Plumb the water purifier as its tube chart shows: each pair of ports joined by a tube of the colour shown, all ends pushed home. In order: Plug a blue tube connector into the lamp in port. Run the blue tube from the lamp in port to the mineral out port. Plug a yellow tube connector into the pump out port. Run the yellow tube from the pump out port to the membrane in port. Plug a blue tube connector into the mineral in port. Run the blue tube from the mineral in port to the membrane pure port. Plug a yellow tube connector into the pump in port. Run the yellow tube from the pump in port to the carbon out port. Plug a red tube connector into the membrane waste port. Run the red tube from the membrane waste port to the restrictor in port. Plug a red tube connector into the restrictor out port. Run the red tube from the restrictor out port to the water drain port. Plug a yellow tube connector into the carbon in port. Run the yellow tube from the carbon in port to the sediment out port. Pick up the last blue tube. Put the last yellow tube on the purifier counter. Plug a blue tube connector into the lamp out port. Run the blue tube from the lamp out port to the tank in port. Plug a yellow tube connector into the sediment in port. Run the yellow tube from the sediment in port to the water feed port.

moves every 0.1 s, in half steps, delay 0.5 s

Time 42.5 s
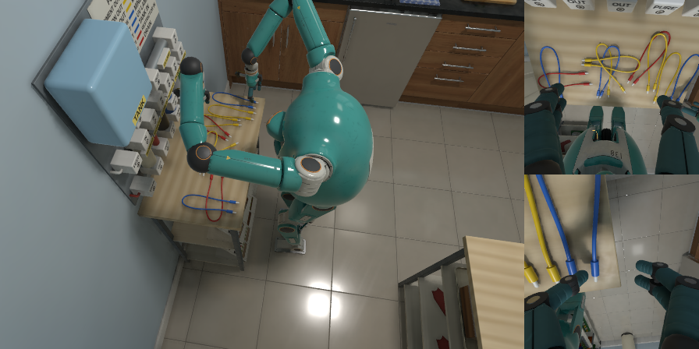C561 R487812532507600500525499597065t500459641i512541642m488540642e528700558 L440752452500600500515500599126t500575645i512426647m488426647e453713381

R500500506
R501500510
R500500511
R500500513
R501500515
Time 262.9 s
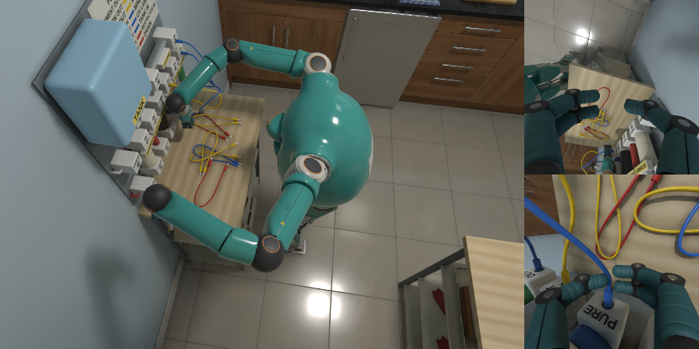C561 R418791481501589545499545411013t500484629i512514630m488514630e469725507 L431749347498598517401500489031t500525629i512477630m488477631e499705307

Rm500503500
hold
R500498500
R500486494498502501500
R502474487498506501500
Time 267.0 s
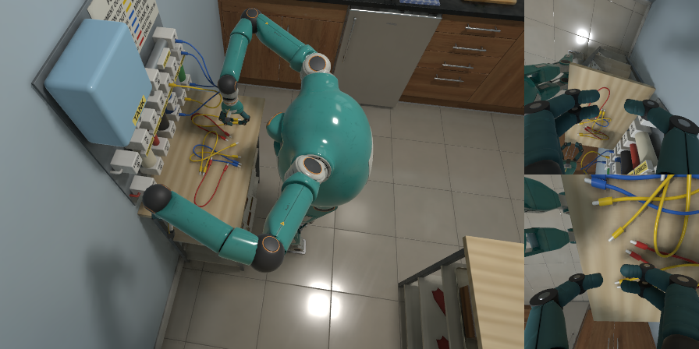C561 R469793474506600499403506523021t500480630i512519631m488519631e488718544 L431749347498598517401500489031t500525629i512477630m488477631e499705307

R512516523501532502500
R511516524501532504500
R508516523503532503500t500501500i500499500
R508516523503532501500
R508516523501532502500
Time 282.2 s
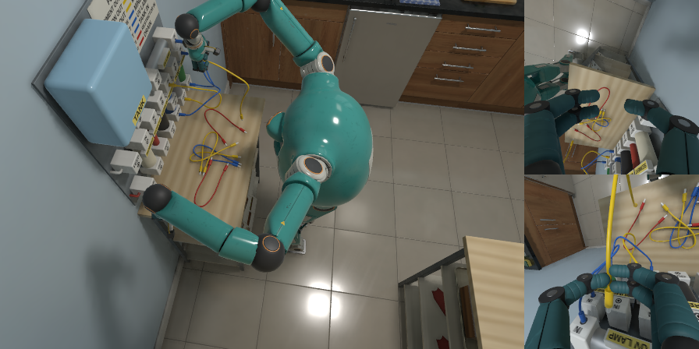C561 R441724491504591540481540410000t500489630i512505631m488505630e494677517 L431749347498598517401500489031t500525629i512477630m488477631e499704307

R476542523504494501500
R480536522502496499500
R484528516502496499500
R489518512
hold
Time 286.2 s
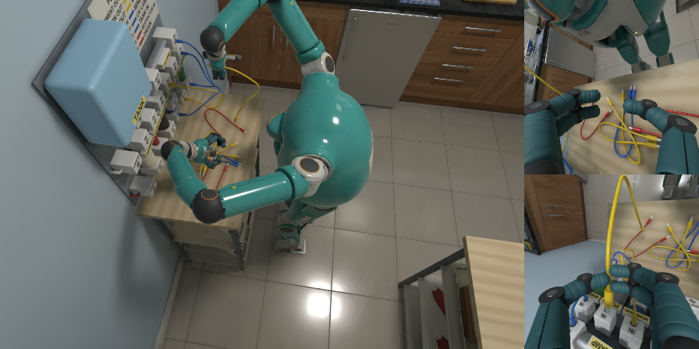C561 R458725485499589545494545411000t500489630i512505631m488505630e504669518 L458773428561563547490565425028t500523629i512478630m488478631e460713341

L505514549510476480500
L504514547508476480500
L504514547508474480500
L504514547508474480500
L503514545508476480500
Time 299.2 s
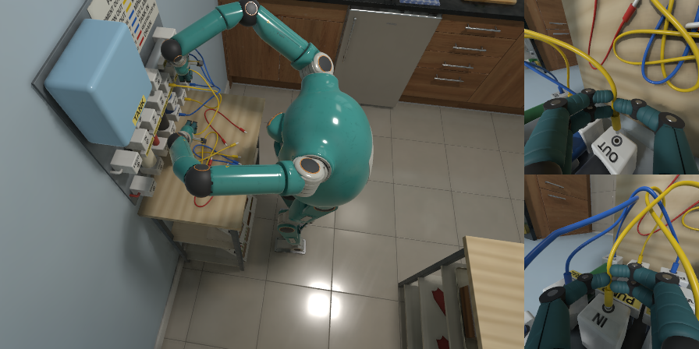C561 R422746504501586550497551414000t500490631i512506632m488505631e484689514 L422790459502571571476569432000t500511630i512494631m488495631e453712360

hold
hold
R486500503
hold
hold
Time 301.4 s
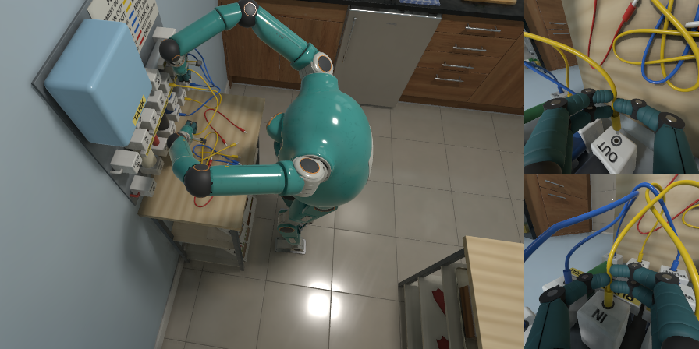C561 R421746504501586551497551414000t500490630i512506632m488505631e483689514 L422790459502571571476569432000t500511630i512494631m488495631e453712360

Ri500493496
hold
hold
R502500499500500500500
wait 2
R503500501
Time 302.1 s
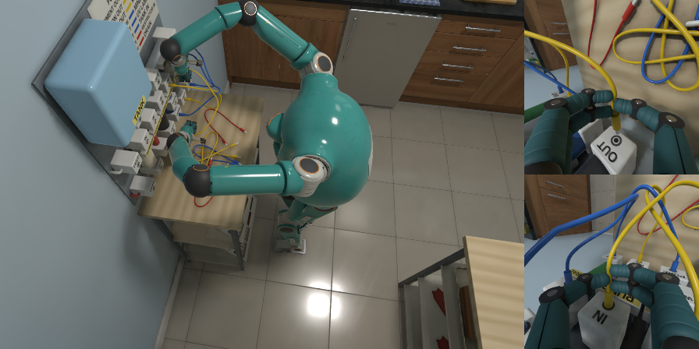C561 R421746504501586550497550414000t500489630i512506632m488505631e484688514 L422790459502571571476569432000t500511630i512494631m488495631e453712360

Ri500494496m500495497
R503502501t500502497i500500498m500501498
Rt500495499i500508499m500509500
Rt500492499i500511499m500512500
Rt500492500i500511499m500512500
Ri500509500m500507500
Rt500498500i500505500m500503500
Ri500501500
Rt500497500i500502500m500503500
hold
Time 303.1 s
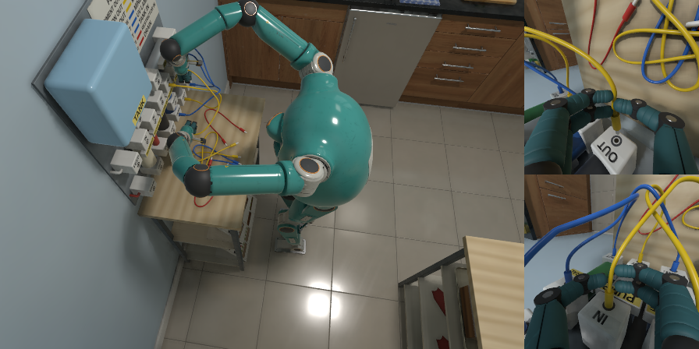C561 R421746504501586550497550414015t500483629i512515630m488515631e484689514 L422790459502571571476569432000t500511630i512494631m488495631e453712360

hold
hold
R501496497
R500484489
R505468479
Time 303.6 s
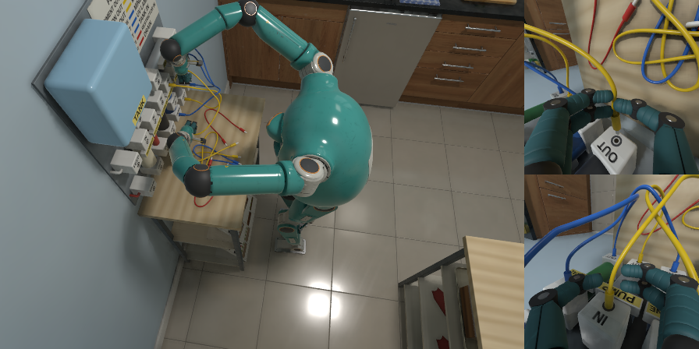C561 R421746504501586550497550414024t500479629i512520631m488520631e484689514 L422790459502571571476569432000t500511630i512494631m488495631e453712360

R517454471
R531448468
R549452470e527464497
R554464479e534458499
R540480488
R523492494e516480498
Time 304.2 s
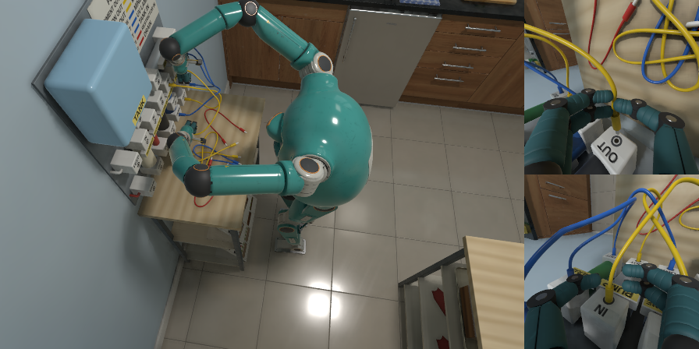C561 R422741501501586550497550414026t500478629i512521631m488521631e485686512 L422790459502571571476569432000t500511630i512494631m488495631e453712360

R508502499
hold
hold
hold
hold
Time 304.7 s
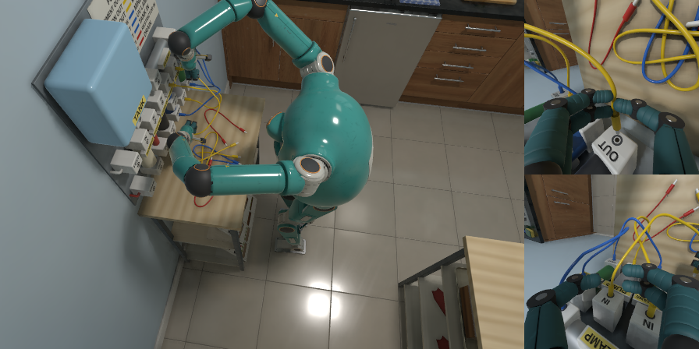C561 R434731494500586551497551414026t500478629i512521631m488521631e492678512 L422789459502571571476569432000t500511630i512494631m488495631e453713361

L498500501
L496500501
L494500502500502500500
L492500501
L490500501501502502500
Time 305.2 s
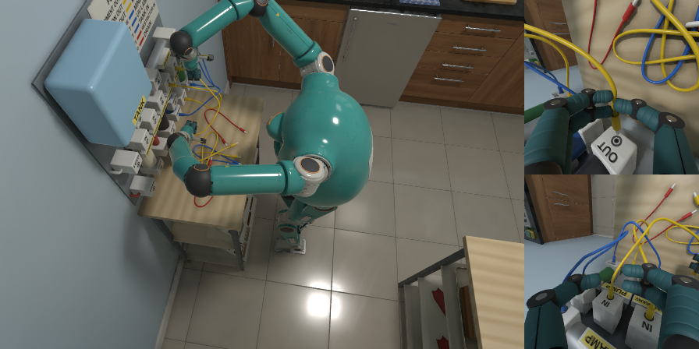C561 R434731494501586550497550414026t500478629i512521631m488521631e492677512 L422790459502571571476569432000t500511630i512494631m488495631e453712361

L490498501
L492498503501502502500
L492498503
L492500501
L492500501
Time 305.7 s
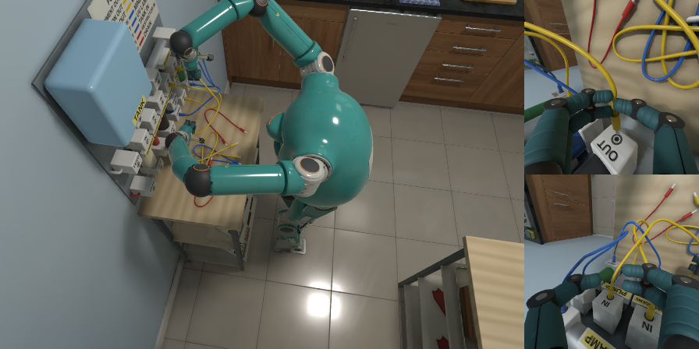C561 R434731494501586550497550414026t500478629i512521631m488521631e492677512 L420790459502571571475569432000t500511630i512494631m488495631e453714361

L492502501
L492502501
L492500503
L492498503
hold
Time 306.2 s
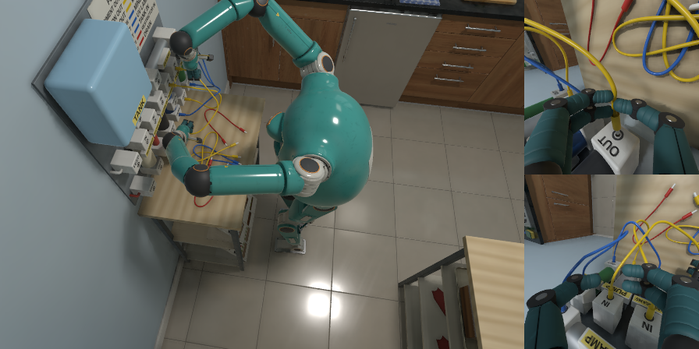C561 R434731494501586550497550414026t500478629i512521631m488521631e492677512 L418789460502570571474569433000t500511630i512494631m488495631e453715362

hold
hold
L494500500
L487500500
L485500501
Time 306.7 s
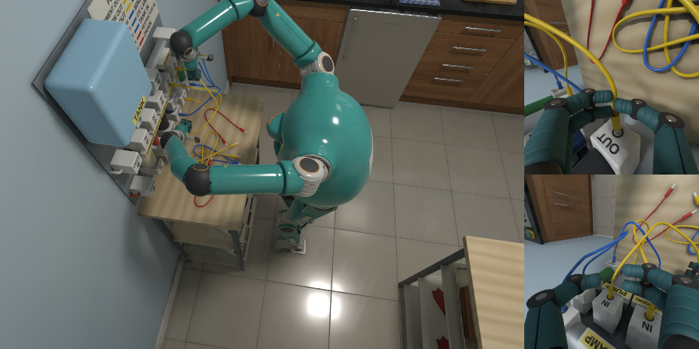C561 R434731494501586550497550414026t500478629i512521631m488521631e492677512 L416789460502570571474569433000t500511630i512494631m488495631e452716363

L487500500
L487500500
L485500501
L484500502
L482498502
L481498500
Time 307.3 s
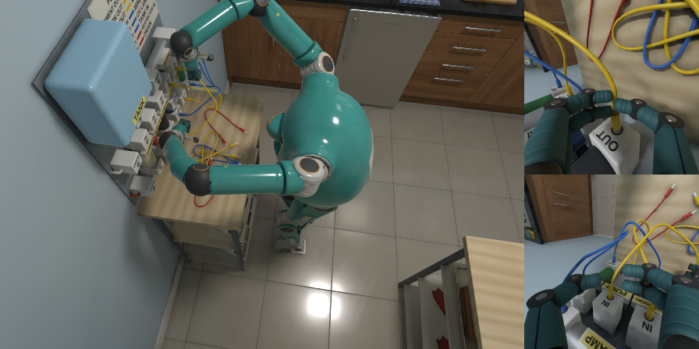C561 R434731494501586550497550414026t500478629i512521631m488521631e492677512 L415790460503570571474569433000t500511630i512494631m488495631e452717363

hold
L481500500
L485502501500500500500
L483500500
L481500500
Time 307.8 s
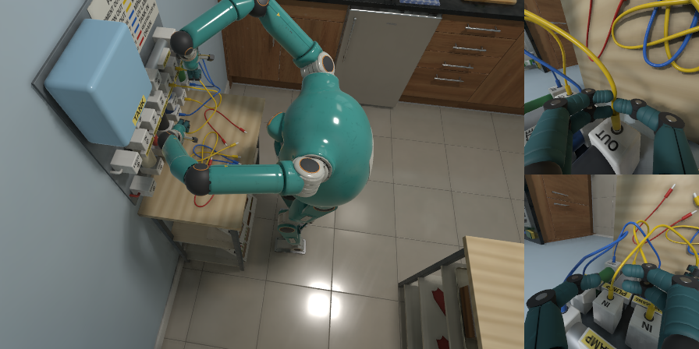C561 R434731494501586550497550414026t500478629i512521631m488521631e492677512 L414790461503571571473569433000t500511630i512494631m488495631e452718364

L481500500
L481500500
L478500499
hold
hold
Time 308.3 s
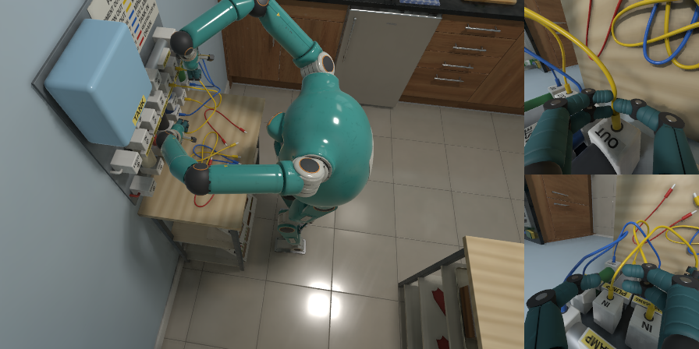C561 R435731494501586550497550414026t500478629i512521631m488521631e492677512 L413790461504571571473569433000t500511630i512494631m488495631e451718365

L478500499
hold
L477500500
hold
L478500499
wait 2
L483500500
L490500497
L499500496
L503500497
L508500497
L510500499
L513500500t500495497i500505497m500504497
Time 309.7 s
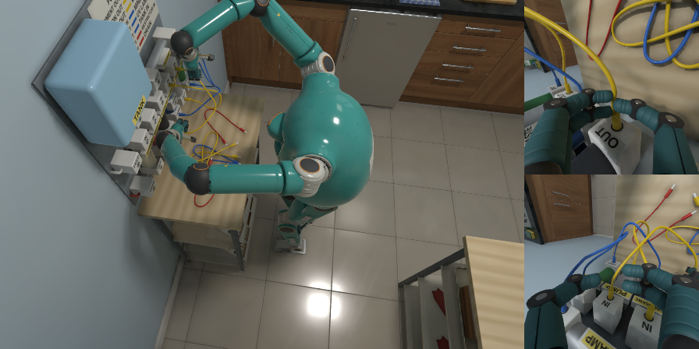C561 R435731494501586550497550414026t500478629i512521631m488521631e492677512 L413790461503571571473569433000t500510630i512494631m488494631e451718365

Lt500494497
Lt500494496i500506497m500505497
L506500500t500493496
hold
hold
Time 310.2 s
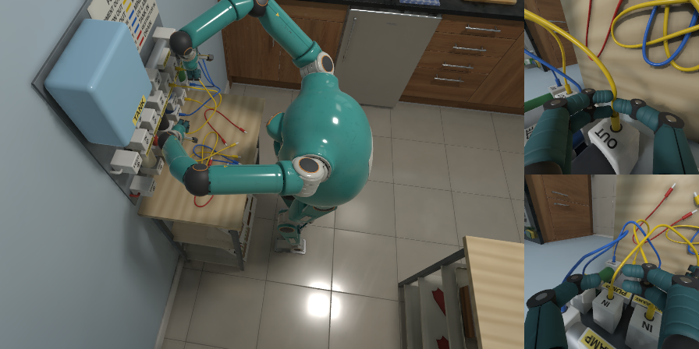C561 R434731494501586550497550414026t500478629i512521631m488521631e492677512 L414790460502570571474569433000t500510630i512494631m488495631e452716363

L502500499500500500500
hold
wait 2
L500500500
hold
hold
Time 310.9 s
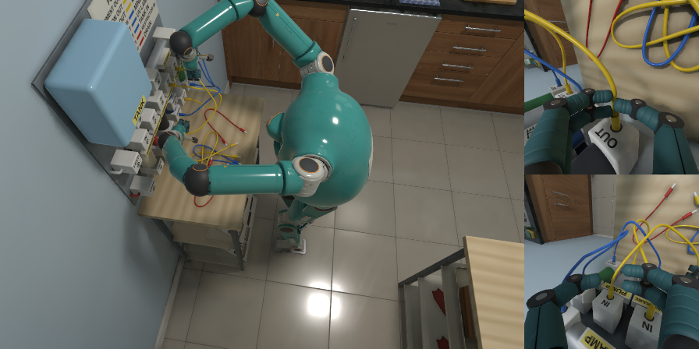C561 R434731494501586550497550414026t500478629i512521631m488521631e492677512 L414789460502570571474569432000t500510630i512494631m488494631e452717363

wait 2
R513500500497494499500 L504500501t500494496i500505497m500504497
R527502499493488498500i500499500 L507500502t500496498i500502498m500501498
R542502498489484498500 L507500502t500507499i500490499m500490499
R550504497486480496500 L506500500t500512500i500485499m500485500
R556508495483476495500 L507492489501500497500t500513500i500485499m500485500
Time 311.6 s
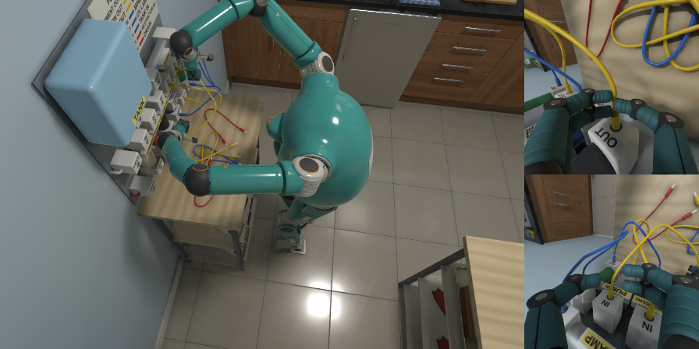C561 R434731494501586550497550414026t500478629i512521631m488521631e492677512 L414789460502570571474569432000t500510630i512494631m488494631e452717363

R559512494483474493500t500501500m500499500e541496556 L503480478501500496500t500508500i500488499m500491500
R557514495483472493500 L506474468501498491500t500502500i500496500
R552516497483472493500 L514474461503496484500
R546518499483472493500 L521480457503496480500t500499500i500502500
R542518498485472493500 L528486458505494477500i500502500
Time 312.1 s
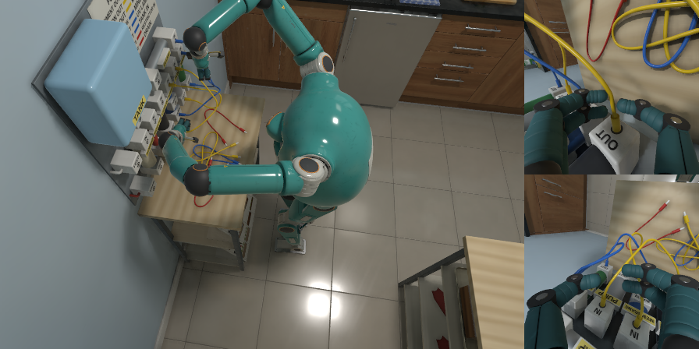C561 R445733493495591540513541410026t500478629i512520631m488521631e500676523 L415789459503570571474569433021t500520630i512482631m488483631e452716362

R537520497487470494500 L530494466504494475500
R532522499489470493500 L532496472506494475500
R528524501491470493500e519514529 L532496476506494475500
R527528499491468493500 L531496479504494475500
R527532499494468494500 L531498480504494475500
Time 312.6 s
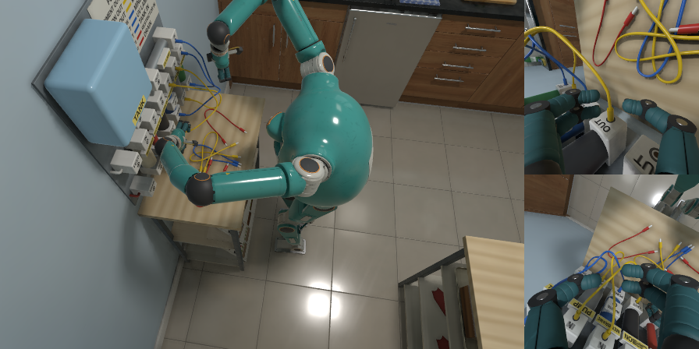C561 R459737492491597524540525412024t500479629i512520631m488520631e509678537 L420783449510567573488574434027t500522630i512478630m488479630e455714352

R525536500495468493500 L529498481504492475500
R525540498495468493500t500501500i500499500 L528500482506494475500
R523544498495468493500 L524502483506494475500
R522546501495468493500 L522502484505494477500
R519546500495468493500e503516516 L522502484505494477500
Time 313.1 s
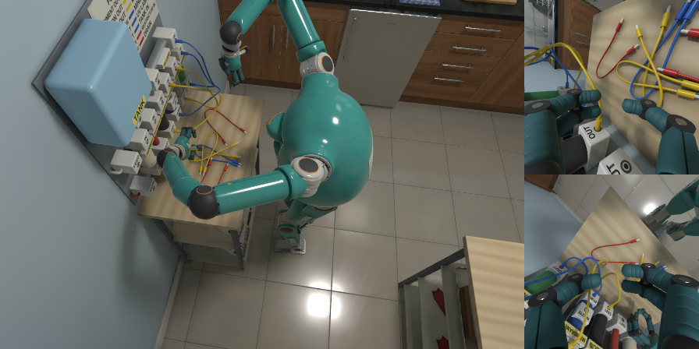C561 R467745491491599513566515426024t500479629i512520631m488520631e514683546 L429781442521561577510577437026t500522630i512479630m488479630e458715343

R517546500496468495500 L522502484504494475500
R515548499496468495500 L522502484506494475500
R513548500495468493500 L520502484506494475500
R509548501495466493500 L521502486504494475500
R504548501497466497500m500499500 L521502486504492475500
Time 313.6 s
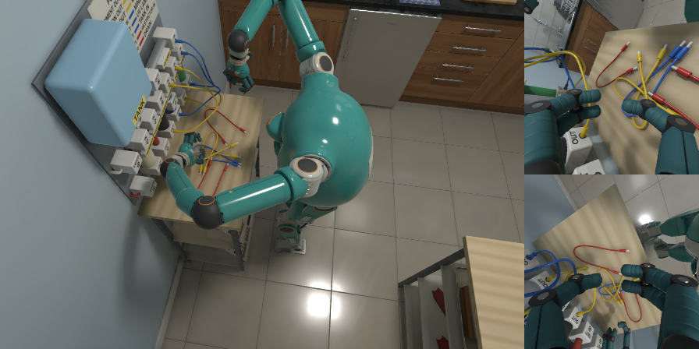C561 R474757491495600507586508450023t500479629i512519630m488520631e514689551 L436781437529551581532575441026t500522630i512479630m488479630e460719337

R504548501497468497500 L521502486504492475500
R502550499499468496500e485514501 L521502488507494476500
R499552498499466498500 L519502489507494476500
R498554494499466498500 L519506489504494475500
R496558495499468498500 L519508489504494475500
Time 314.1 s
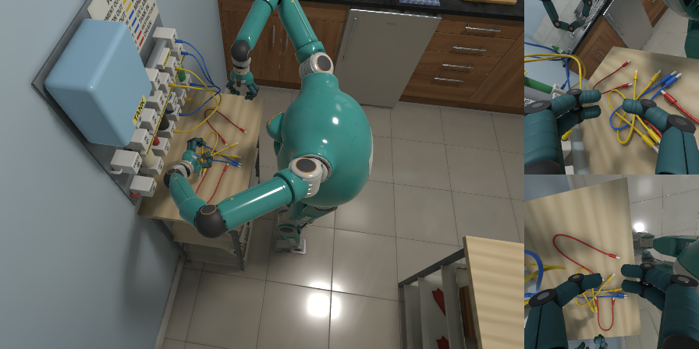C561 R476771490498600502598502479023t500479629i512519630m488520631e512695554 L442782433534540585553567447026t500522630i512479630m488479630e463722332

R494556494498468501500t500502499i500498499m500498499 L518504491506494475500
R495556491499468503500t500499500i500500501m500500501 L516504492506494475500
R495556491501468502500t500502499i500499499m500498499 L516506492505494477500
R494552494500466500500t500500501i500500501m500500501e470522487 L514506493505494477500
R494548496500466500500t500502499i500498499m500498499 L513506495503494480500
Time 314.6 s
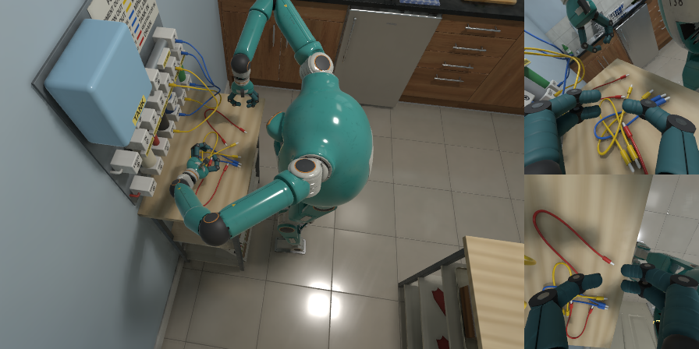C561 R476785490501600501599499511023t500480629i512519630m488519630e506701553 L447782430537528589570554454026t500522630i512479630m488479630e465726328

R492544496500468500500t500499500i500500501m500500501 L512506498502494482500
R490536497500468500500t500501500i500499500 L508500497504496488500
R489534498502466499500t500499501m500500501 L506504498503498490500
R485530499502466499500t500501501
R479524501501468497500m500500499
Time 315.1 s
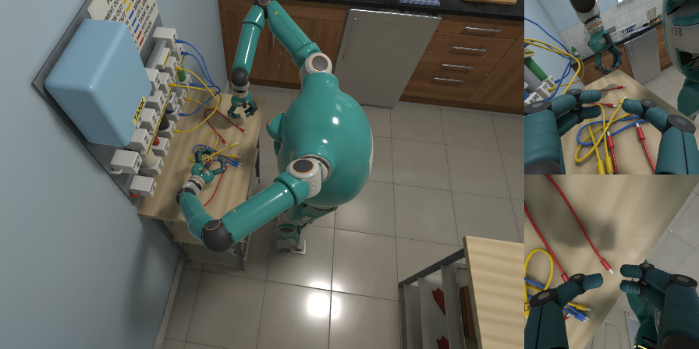C561 R475801488501600500591499542020t500481629i512518630m488518631e497709550 L451784428536516592583539460026t500522630i512479630m488479630e466731325

R479520501501472497500
R482516502502476499500m500499499
R485510501502482499500i500499500
R492504501500488500500
R496502499
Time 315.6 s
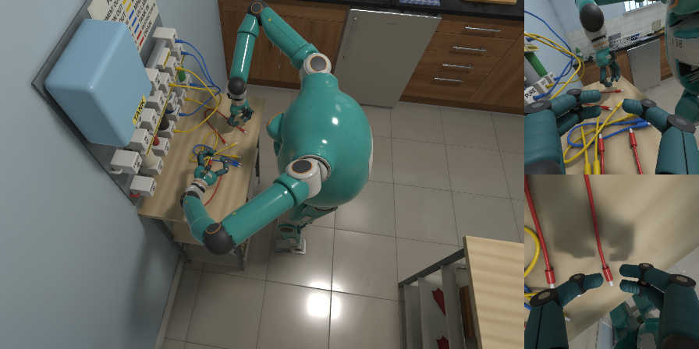C561 R471809487502600502573498568019t500481630i512518631m488518631e492714548 L453784428535512593587533463026t500522630i512479630m488479630e467733324

hold
hold
hold
R499504503
R499508503
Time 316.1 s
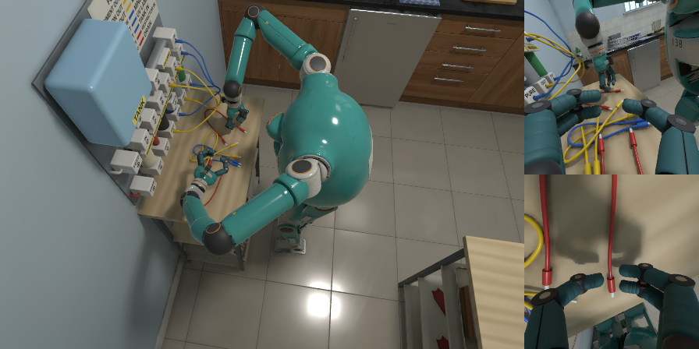C561 R467812488502600503562497578018t500482630i512517631m488517630e490716546 L453784428535512593586533463026t500522630i512479630m488479630e467733324

R498514501
R500518500e493506492
R500522500
R500520500
R500516500
R498508501
hold
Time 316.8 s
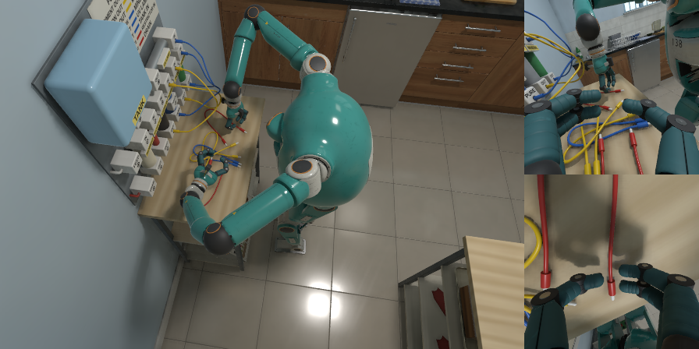C561 R467814488502600503562497578018t500482630i512517631m488517630e489717546 L453784428535512593586533463026t500522630i512479630m488479630e467733324

hold
hold
hold
R502502499
Rt500505500i500495500m500496500
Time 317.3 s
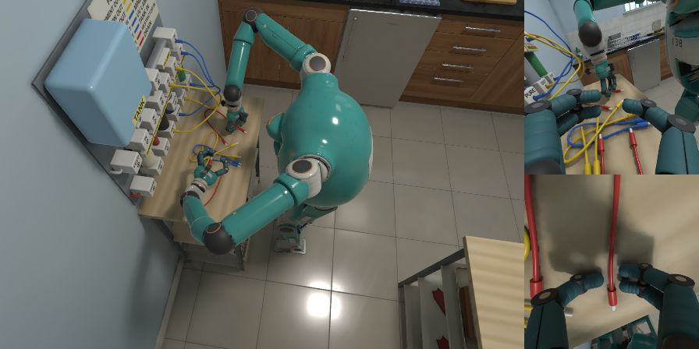C561 R467818488502600503562497578018t500482630i512517631m488517630e488719545 L453784428535512593586533463026t500522630i512479630m488479630e467733325

hold
Ri500495500m500496501
Rt500504500i500495500m500495500
Rt500503500i500495500m500495500
Rt500504500i500495500m500495500
Rt500504500i500495500m500495500
Rt500504500i500495500m500495500
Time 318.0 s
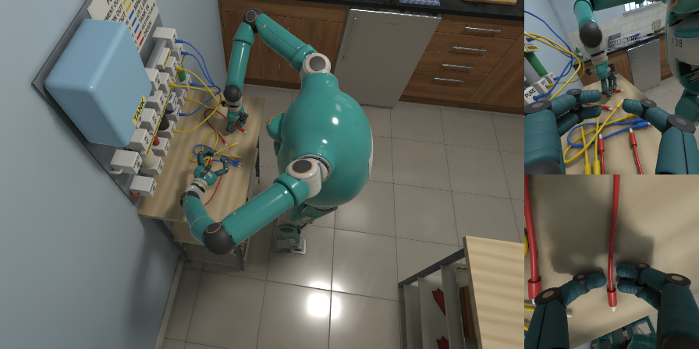C561 R467818488502600503562497578010t500486630i512513631m488513630e488719545 L453784428535512593586533463026t500522630i512479630m488479630e467733325

R498502501t500505499i500494499m500495500
Rt500500499i500493499m500494500
R500504500t500500498i500498498m500494499
Rt500504497i500496497m500497498
R500502500t500508496i500495496m500497497
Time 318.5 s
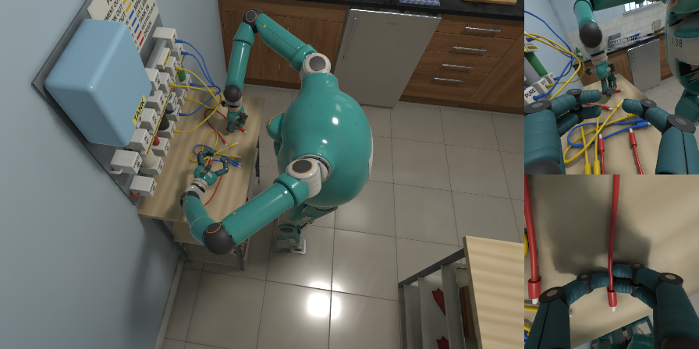C561 R467818488502600503562497578002t500489631i512508632m488508631e488719545 L453784428535512593586533463026t500522630i512479630m488479630e467733325

Rt500510495i500493496m500496496
Rm500495497
hold
hold
hold
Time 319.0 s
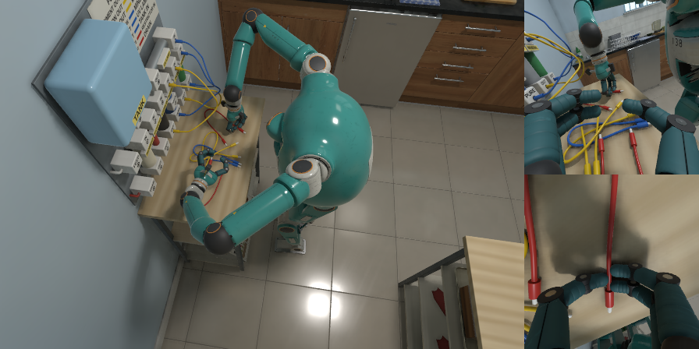C561 R467819488502600503562497578001t500488631i512506632m488506631e488720545 L453784428535512593587533463026t500522630i512479630m488479630e467733325

hold
R500498500
R500494500
R502488499
R504482499
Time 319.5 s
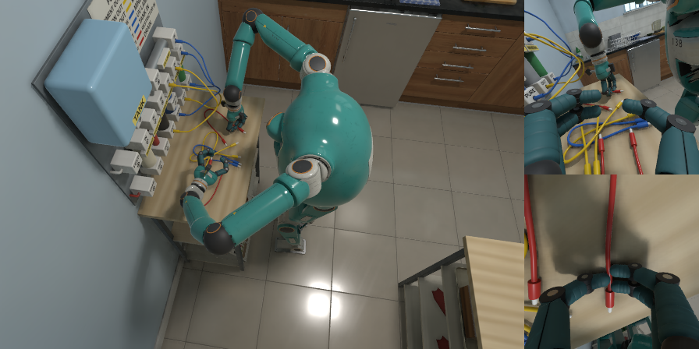C561 R467819488502600503562497578000t500490630i512506631m488506631e488720545 L453784428535512593586533463026t500522630i512479630m488479630e467733325

R504480501
R506480498500502500500
R514472491500514500500
R523464481498526501500
R522458479498532501500
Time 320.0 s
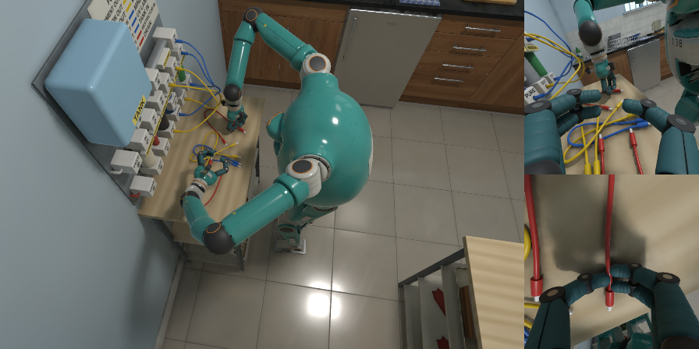C561 R468816488502600503562497578000t500490630i512506631m488506631e489718546 L453784428535512593586533463026t500522630i512479630m488479630e467733325

R519454483499534503500
R514450486499534503500e515466499
R509446488498534501500
R506442492500532500500
R506442492499532498500
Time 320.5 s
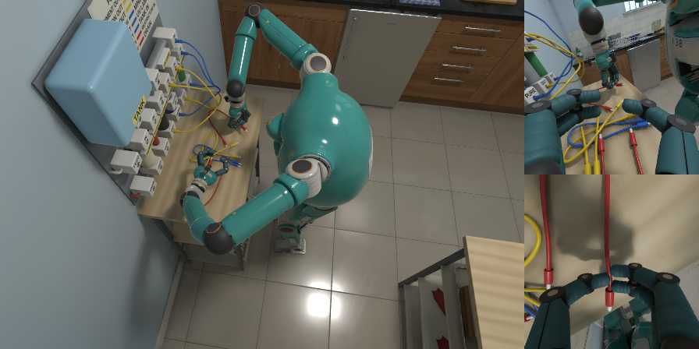C561 R472807485501600501574498567000t500490630i512506631m488506631e491713546 L453784428535512593586533463026t500522630i512479630m488479630e467733325

R503436490499534498500
R502434493500534500500e520460497
R502434493500534500500
R504436492500532500500
R502436493500532500500t500506496i500495497m500496498
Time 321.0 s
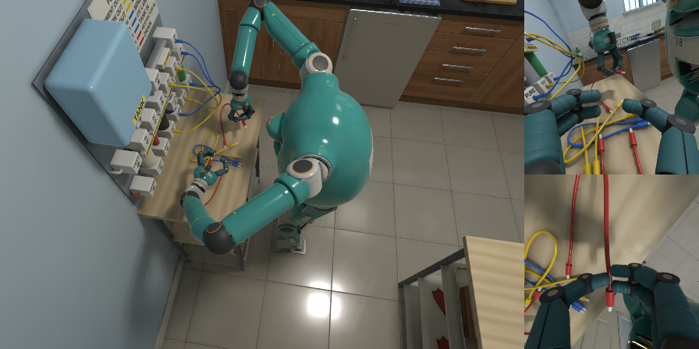C561 R474792481500600500592500540000t500490630i512506631m488506631e496704547 L453784428535512593587533463026t500522630i512479630m488479630e467733325

R501440496501534497500t500504498i500496498m500497499
R498438494499534498500e521468493
R495438493500532500500
R495438493500532500500t500505497m500497498
R494442496501534497500
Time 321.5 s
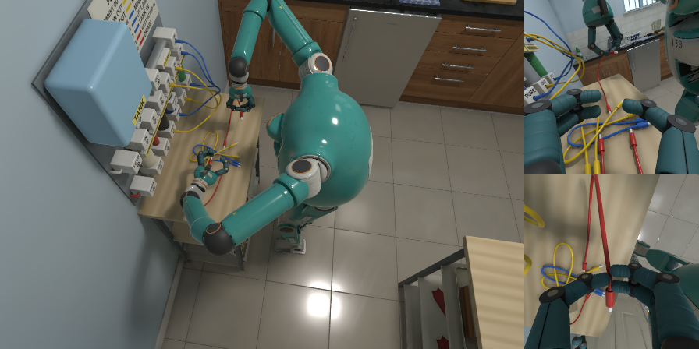C561 R475774479500600500600500509000t500490630i512506631m488506631e501695546 L453784428535512593586534463026t500522630i512479630m488479630e467733324

R490438495502534499500
R491440493500532500500e512472487
R491442493500532500500
R489442493501534502500
R487448494500534500500
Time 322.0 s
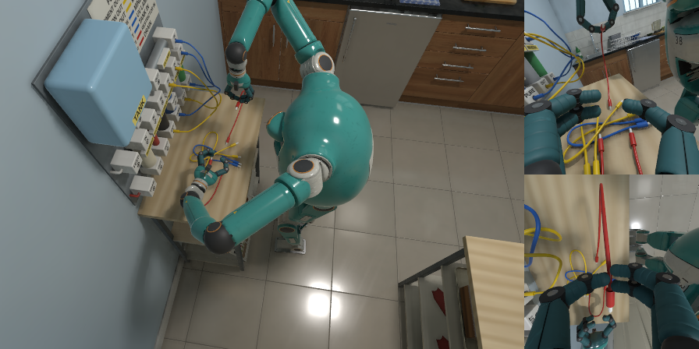C561 R474757478501600500597499476000t500489631i512506632m488506631e506688544 L453784428535512593587533463026t500522630i512479630m488479630e467732325

R489450493500532500500
R489456493500532500500e509478482
R489462493500534500500
R487466494500534500500
R485464495501532502500
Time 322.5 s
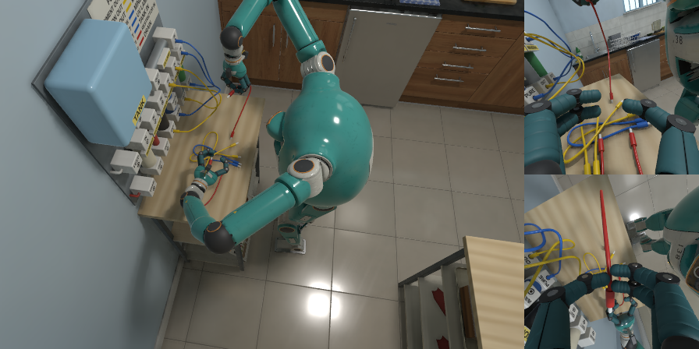C561 R471741476501600499585499447000t500489631i512506632m488506631e509681541 L453784428535512593587533463026t500522630i512479630m488479630e467732325

R483472493501532502500
R482474491501534502500e503482480
R480474492501534502500
R478474493499532503500
R475474496499532503500
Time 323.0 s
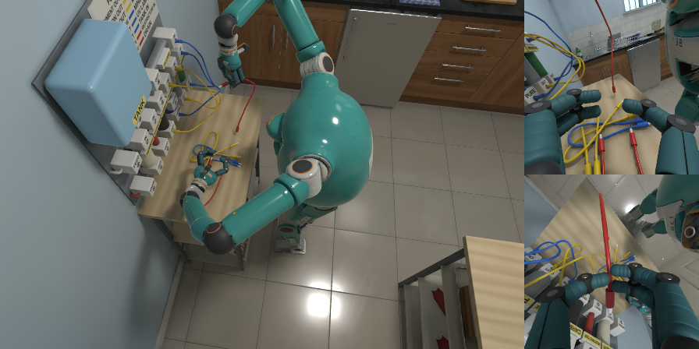C561 R468730474500600499564499423000t500489631i512506632m488506631e510676536 L453784428535512593586534463026t500522630i512479630m488479630e467732325

R473478497500534500500
R473482495500534500500
R472484493499532503500m500496498e496488478
R475488494499528503500t500506497i500495497
R482492496499524503500t500506496
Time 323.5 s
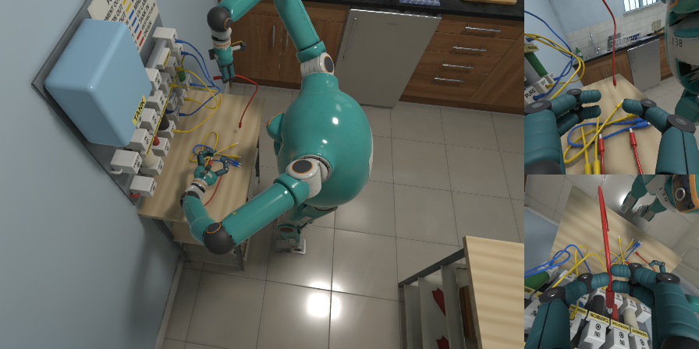C561 R462723473498600499536500407000t500489631i512506632m488506631e510673531 L453784428535512593586533463026t500522630i512479630m488479630e467732325

R485498499500518500500
R489496498500512500500
hold
hold
hold
